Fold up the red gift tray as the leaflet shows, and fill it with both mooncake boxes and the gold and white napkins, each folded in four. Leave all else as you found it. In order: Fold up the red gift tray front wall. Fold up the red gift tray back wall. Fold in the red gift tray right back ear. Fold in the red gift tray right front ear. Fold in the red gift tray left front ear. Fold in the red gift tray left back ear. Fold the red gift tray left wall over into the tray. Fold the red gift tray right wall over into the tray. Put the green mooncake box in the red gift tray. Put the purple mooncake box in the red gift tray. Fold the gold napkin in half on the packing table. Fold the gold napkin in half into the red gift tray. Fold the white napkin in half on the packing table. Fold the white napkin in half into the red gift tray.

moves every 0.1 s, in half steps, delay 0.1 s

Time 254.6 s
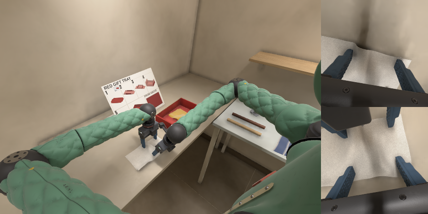C536 R504680394467589531568500574087e619611454 L491680407505600496568500573087e411606311

R508500505 L508500505
R506500504500500498507 L506500504500500500507
R506500504 L506500504
R506500504500500500507 L504500504500500500507
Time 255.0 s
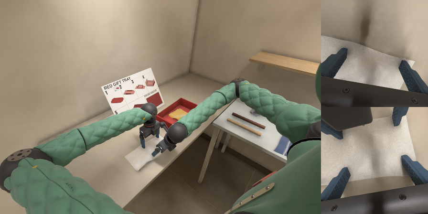C536 R506680395467589531568500574101e621611454 L492680408505600496568500573101e412607312

R506500504 L506500504
R506500504 L506500502
L504500500
R502496500 L502496500
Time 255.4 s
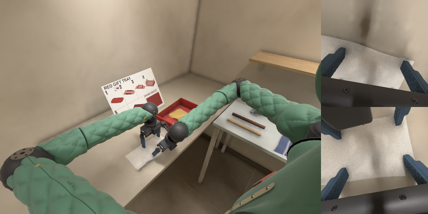C536 R507680396467589530568500574108e623611454 L493680409505600496568500573108e413607313

R500478500 L502478498
R500460500 L502462498
R500464498 L500466498
L500484498
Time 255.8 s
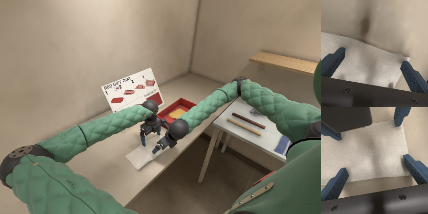C536 R507675397467589530568500574108e623609455 L493676409505600496568500573108e413605314

hold
hold
hold
hold
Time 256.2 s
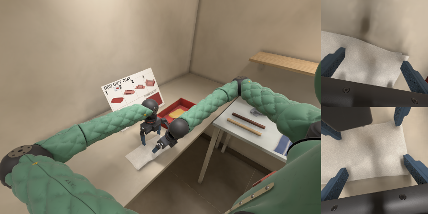C536 R507675397467589530568500574108e623608455 L493675409505600496568500573108e413604314

R498498496
L498496496
hold
hold
L500498498
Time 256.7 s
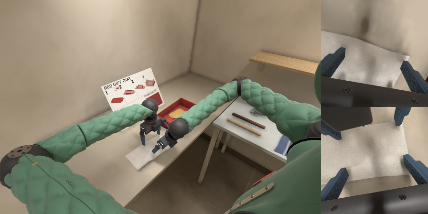C536 R506675396467589530568500574108e623608455 L493675409505600496568500573108e412604313

hold
R491496487500500500476e480498498 L491498489502500500476
R475496468e452504496 L476496472
R462498453500500500460e432512492 L461496459500500500460
R458502448500500500465e429516490 L456498452500500500463
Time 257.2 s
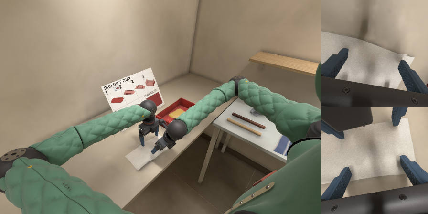C536 R503675393467589530568500574085e619608455 L490675406504600497568500573087e411604310

R469508461 L465508463
R486520479 L484520481
R498526494 L498526496
R504520500500500500500 L504520502
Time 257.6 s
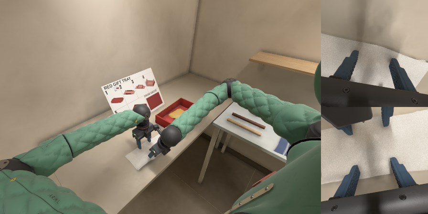C536 R498678386467589530568500573060e608611453 L484678400505600497569499573061e407605302

R502510500 L504512500
hold
hold
R500500498500500500490 L500498498500500500490
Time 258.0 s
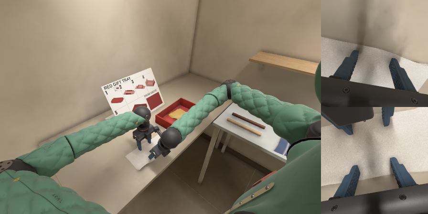C536 R498680386467589530568500574060e608613453 L484680400504600496568500573061e407606302

R500500498500500500490 L500498498500500500490
L502498498500500500490
hold
L502498500500500500503
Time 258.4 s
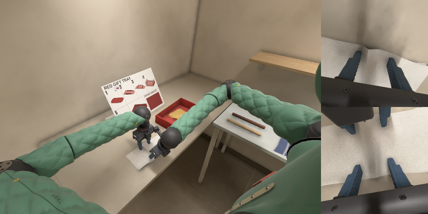C536 R498680386467589530568500574050e608614453 L484680400504600496568500573051e407606302

hold
R502500498500500500494 L500498498500500500494
hold
hold
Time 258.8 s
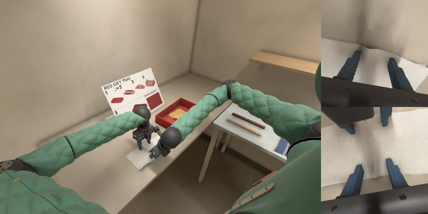C536 R498680386467589530568500574044e608614453 L484680400504600496568500573045e407606302

hold
R502500500500500500492 L502498500500500500492
hold
hold
